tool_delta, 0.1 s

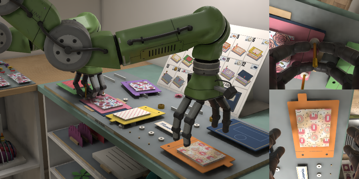R 164 388 832, 0 100 0, -82 0 -57, 111, tips 18 -64 147, 18 63 147, -18 63 147, -18 -64 147. L -155 456 1261, 0 100 0, -77 0 64, 9, tips 18 12 131, 18 -12 131, -18 -6 130, -18 6 130. Base. Camera 1277, 0 32 95, 100 -1 0

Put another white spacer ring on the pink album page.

R500500500500500500501t500501500i500500500m500500500r500500500 L500500499500500500491t500497498i500504498m500503498r500497498 B500500500
